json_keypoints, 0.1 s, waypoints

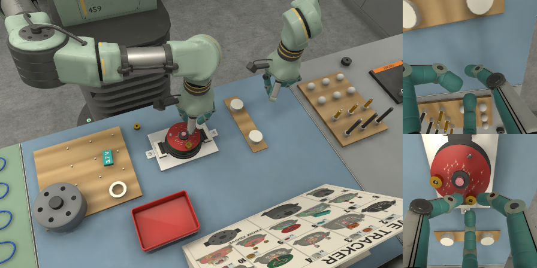R 475 104 75, 0 0 -100, -85 53 0, 23, tips 0 -20 146, 17 10 147, -17 10 146. L 458 358 79, 0 0 -100, -94 -34 -1, 9, tips 0 0 147, 16 -10 108, -16 -10 109. Base. Camera 845 -93 721, -44 27 -86, 40 91 8
{"right": {"points": [474.6, 103.7, 195.0, 493.5, 92.3, 75.1, 456.9, 115.0, 74.9], "thumb": [0.0, -19.7, 146.1], "index": [17.1, 9.7, 146.6], "middle": [-16.6, 9.9, 146.1]}, "left": {"points": [458.0, 357.6, 199.4, 444.7, 353.0, 79.4, 472.3, 363.2, 79.5], "thumb": [0.0, -0.2, 146.8], "index": [16.4, -9.7, 108.4], "middle": [-16.3, -9.6, 108.5]}, "base": [0.0, 0.0, 0.000]}

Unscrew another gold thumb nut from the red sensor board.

{"right": {"points": [475.6, 104.9, 187.3, 479.3, 83.3, 67.5, 472.5, 125.3, 67.2], "thumb": [0.0, -18.9, 146.2], "index": [17.2, 9.3, 146.7], "middle": [-16.3, 9.5, 145.7]}, "left": {"points": [459.1, 358.4, 199.2, 444.8, 352.7, 79.3, 472.4, 363.1, 79.1], "thumb": [0.0, -0.6, 146.8], "index": [16.5, -9.8, 108.7], "middle": [-16.5, -9.8, 109.3]}, "base": [-0.2, 0.2, 0.000]}
